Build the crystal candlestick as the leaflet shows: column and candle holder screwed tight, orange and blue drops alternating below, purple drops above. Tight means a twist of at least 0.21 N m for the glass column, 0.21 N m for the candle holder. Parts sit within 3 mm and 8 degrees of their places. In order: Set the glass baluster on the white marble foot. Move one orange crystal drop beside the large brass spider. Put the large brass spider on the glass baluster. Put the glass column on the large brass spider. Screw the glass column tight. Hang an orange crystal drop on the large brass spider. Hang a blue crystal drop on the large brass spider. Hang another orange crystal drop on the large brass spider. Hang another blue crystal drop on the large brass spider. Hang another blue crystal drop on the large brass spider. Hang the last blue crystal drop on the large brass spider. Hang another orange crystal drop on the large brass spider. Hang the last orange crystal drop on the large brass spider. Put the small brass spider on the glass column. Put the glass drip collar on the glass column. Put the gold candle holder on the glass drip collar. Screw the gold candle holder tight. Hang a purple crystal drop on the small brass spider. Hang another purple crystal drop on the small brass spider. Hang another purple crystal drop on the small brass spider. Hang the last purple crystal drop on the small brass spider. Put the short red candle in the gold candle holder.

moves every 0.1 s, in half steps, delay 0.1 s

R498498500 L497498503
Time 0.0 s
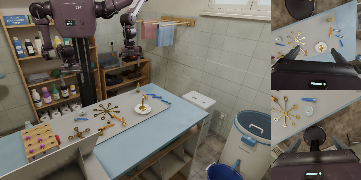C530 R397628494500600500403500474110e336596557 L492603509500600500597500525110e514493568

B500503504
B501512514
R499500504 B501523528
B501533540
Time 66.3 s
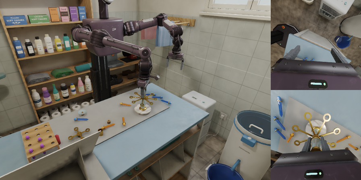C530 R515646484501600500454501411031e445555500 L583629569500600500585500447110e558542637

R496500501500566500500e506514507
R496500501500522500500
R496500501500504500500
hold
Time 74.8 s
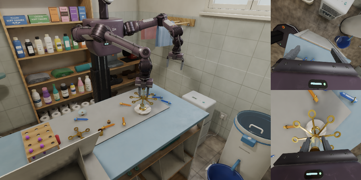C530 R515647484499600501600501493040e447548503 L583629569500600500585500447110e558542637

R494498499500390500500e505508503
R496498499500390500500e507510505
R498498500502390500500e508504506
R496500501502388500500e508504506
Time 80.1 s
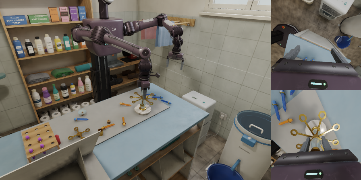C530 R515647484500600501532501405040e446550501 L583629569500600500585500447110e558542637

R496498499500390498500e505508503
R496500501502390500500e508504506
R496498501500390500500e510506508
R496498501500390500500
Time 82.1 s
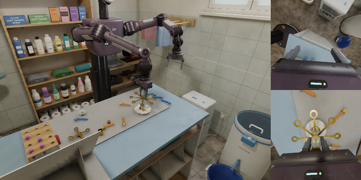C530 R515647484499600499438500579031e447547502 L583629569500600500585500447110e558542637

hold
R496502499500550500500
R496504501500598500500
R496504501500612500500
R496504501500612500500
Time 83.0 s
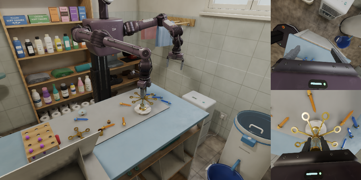C530 R515647484499600500553500585031e446555500 L583629569500600500585500447110e558542637

R496504501500614500500e506510507
R496504501500614500500e510506508
R498504500500614500500e510506508 Le500500492
R498502500500614502500e512508509
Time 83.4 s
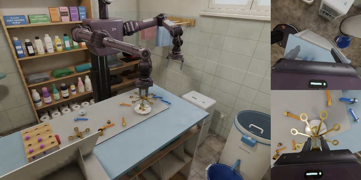C530 R515647484500600501599500514031e446556500 L583629569500600500585500447110e558541637

R498502500500612502500e512508506
R498502500500614500500e505504505
R496502501500614500500e508504506
R496502501500614502500e508506508 Le502500491
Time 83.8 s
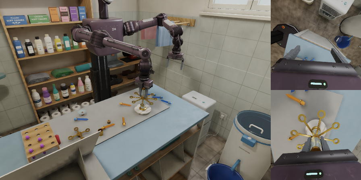C530 R515647484500600501575501433031e445556500 L583629569500600500585500447110e558542637

R498502500500614500500e506506509
R498502500500610500500e506508507
R500504500500594500500e510504506
R500506500500576500500
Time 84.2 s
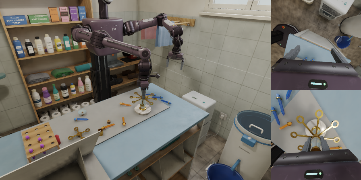C530 R515647484500600501498501400031e445556500 L583629569500600500585500447110e558542637

R500506500500570500500e510506506
R500504500500570500500
R500504498500568500500e507506505
R498506498500564500500
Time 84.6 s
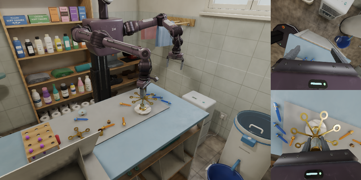C530 R515647484500600500446501416031e445557500 L583629569500600500585500447110e558542637

R496506501500542500500
hold
R495504503
R495504503500502500500
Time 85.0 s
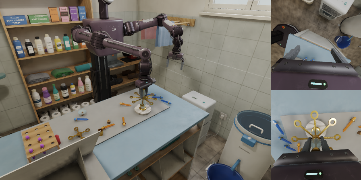C530 R515647483501600500423500436032e445557500 L583629569500600500585500447110e558542637

hold
hold
R495504503500516500500
R495506503500530500500
R497506503502522500500
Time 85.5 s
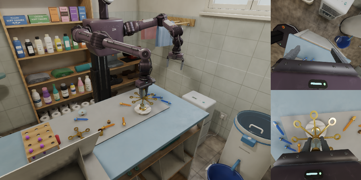C530 R515647483501600500420500440031e445557499 L583629569500600500585500447110e558542637

hold
hold
hold
R497504503500502500516
hold
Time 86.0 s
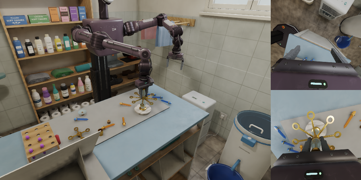C530 R515647483501600500415501447031e445558499 L583629569500600500585500447110e558542637

hold
hold
hold
R495504503
hold
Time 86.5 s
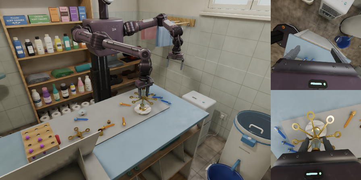C530 R515648483501600500415501448047e445558499 L583629569500600500585500447110e558542637

hold
R495490503e506492509 L492502492500506502460
R494472501e506478507 L487510480499512506460
R498442500500500500500e506458509 L480522466498520511460
R497418503e502442510 L468534450497530513500
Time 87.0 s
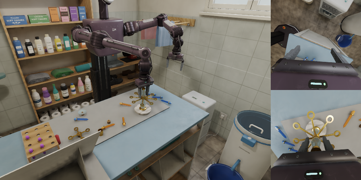C530 R515645483501600500415501448047e445556499 L582630567498600500582502443110e558542635

R487398505499494494500e474426494 L459546436493540516500
R471404509497484486477e438430471 L452552425490548521460
R453474509493474477500e403482444 L449554419488550521460
R440552507491466469500e382536432 L448552415486548522460e492542401
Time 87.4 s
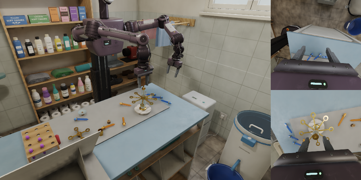C530 R513625484506600498418504443047e436540496 L574640554484599499561509421066e559544620

R432584509488462466500e374552440 L449552411484546522473e484552401
R425582515484460465500e371550457 L453554412482546520500
R417574531480462466500e367548473 L462552433483540516500
R411564543478464466500e366546489 L473548455485532514500
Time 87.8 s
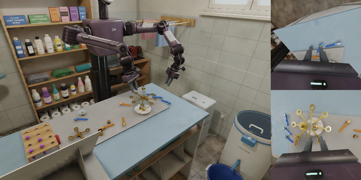C530 R499640486531595493440514422024e407549484 L563653534467594498527507404024e555554599

R406554548478466468500e364548504 L485536477488522509500
R404548548477468470500e357552522 L492524490493512504500
R415546542477472472500e367560538 L495514497
R430546528478478476500e391560545 L496510501498500500500
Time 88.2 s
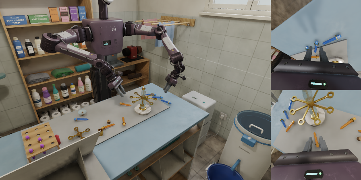C530 R479653496555583489466510407024e376559485 L559661527459591497508501400024e551561589

R454540514481484482500e430546536
R479530507487490489500e468530520 L500502502
R495518503492494494500
R502510502
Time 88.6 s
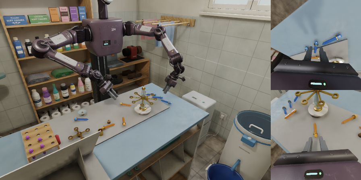C530 R468661501567573486478501402024e359569494 L558663526459591497508500400024e550562588

R502504502
hold
hold
L499498504
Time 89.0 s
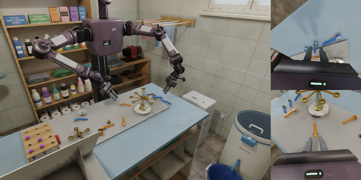C530 R469663500568572486479500402024e359570494 L559663526459591497508500400024e550562588

hold
R502500502 L501498506
R503500503 L501498506
hold
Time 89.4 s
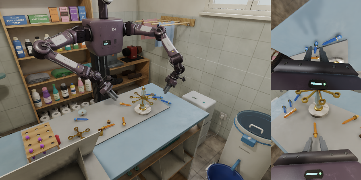C530 R469663500568572486479500402024e359570493 L559663527459591497508500400024e550562588

hold
hold
R505506503
R511516504
R519528502 L500500502
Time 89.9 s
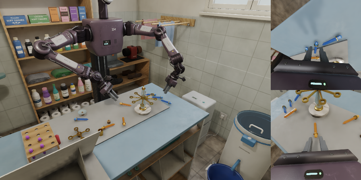C530 R469664501568572486479500402024e360571493 L559663527459591497508500400024e551562588

R522538499
R518532500
R512520499
R508510498
